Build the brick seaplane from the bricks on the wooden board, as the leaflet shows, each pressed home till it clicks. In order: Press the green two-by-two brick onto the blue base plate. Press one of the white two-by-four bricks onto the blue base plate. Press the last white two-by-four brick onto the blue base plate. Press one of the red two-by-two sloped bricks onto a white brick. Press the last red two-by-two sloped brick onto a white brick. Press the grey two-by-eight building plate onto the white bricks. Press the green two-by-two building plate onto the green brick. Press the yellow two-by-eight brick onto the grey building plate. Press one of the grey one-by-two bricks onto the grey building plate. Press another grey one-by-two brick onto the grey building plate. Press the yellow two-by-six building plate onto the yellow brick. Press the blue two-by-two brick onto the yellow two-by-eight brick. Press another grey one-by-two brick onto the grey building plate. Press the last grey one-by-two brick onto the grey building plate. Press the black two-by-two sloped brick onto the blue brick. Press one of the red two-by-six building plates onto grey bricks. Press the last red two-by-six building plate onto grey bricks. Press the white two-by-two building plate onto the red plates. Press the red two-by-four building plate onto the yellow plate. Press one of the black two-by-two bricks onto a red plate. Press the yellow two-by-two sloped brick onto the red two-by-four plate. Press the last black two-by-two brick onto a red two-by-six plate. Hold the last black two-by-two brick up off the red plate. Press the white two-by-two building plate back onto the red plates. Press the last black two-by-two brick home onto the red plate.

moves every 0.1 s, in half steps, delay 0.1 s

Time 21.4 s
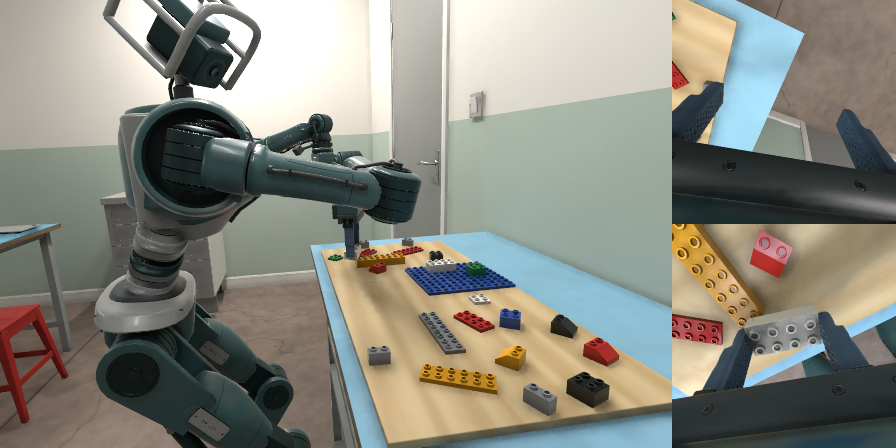C512 R513567474498600501474501403063e525525403 L489541551499600500467499594110e424509581

R610494437500566500500
R611498435500566500500
R611502435499566498500
R607504436499566498500
R603512438499566498500
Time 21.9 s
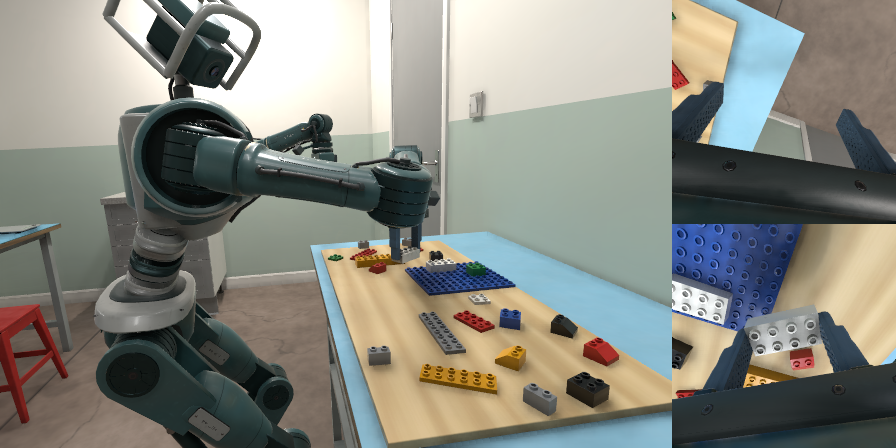C512 R542567456499600502422500438063e525522386 L489541551499600500467499594110e424509581

R600522439499564498500
R580526450500552500500
R559526463500538500500
R537526477499524498500
R518522490499510498500
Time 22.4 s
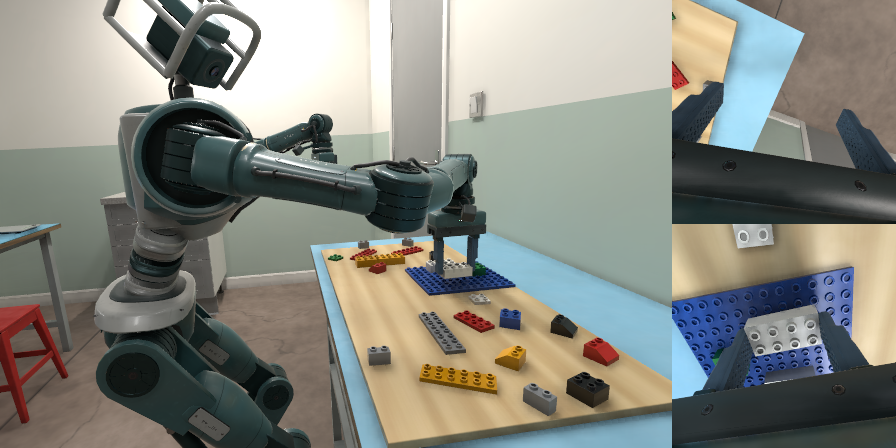C512 R564572443499600503401500483063e524523381 L489541551499600500467499594110e424509581

hold
R500504500
hold
R500500500
R500500500
R500504500
R498508501
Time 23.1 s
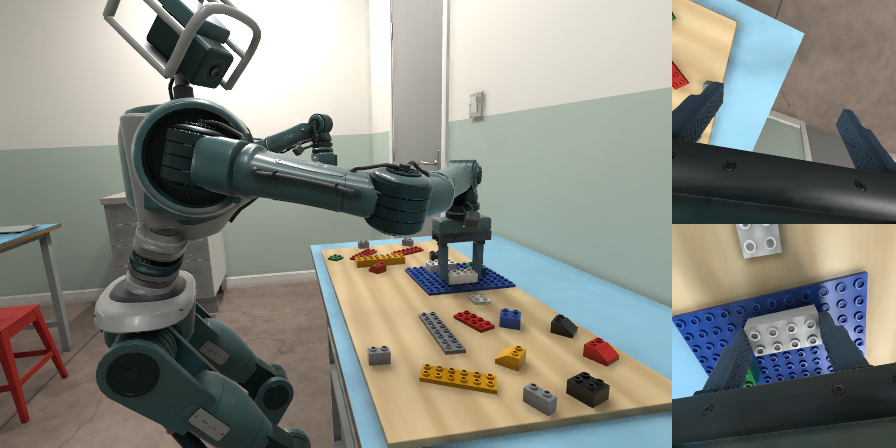C512 R565575442500600502401501485063e524524381 L489541551499600500467499594110e424509581

R494508502
R492504503
R496504501
R501504502
R502504499
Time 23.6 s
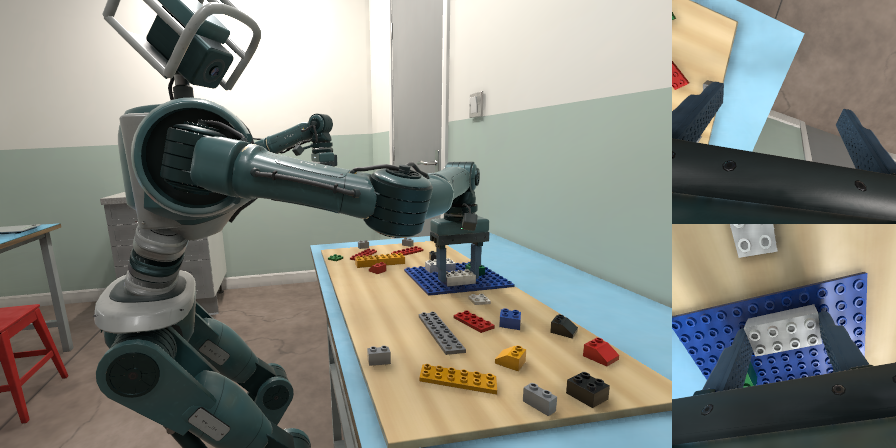C512 R564576442500600502401501485063e524524381 L489541551499600500467499594110e424509581

R501504496
hold
R500508500
R501522502
R500538500
